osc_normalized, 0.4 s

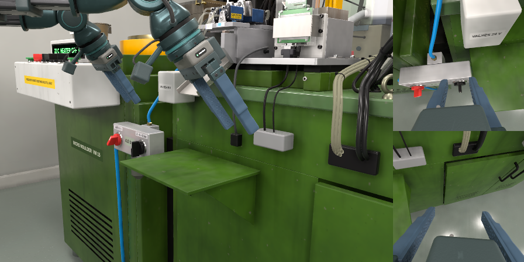R 568 -478 847, 49 -29 -82, -37 -92 11, 80. L 618 -56 847, 58 -1 -82, -1 -100 0, 36. Camera 158 -862 946, 63 75 -20, 76 -64 1

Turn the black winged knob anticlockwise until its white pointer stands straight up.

[0.002, 0.000, -0.010, 0.000, 0.000, 0.000, -1.00, -0.002, 0.001, -0.015, 0.000, 0.000, 0.000, 0.10]
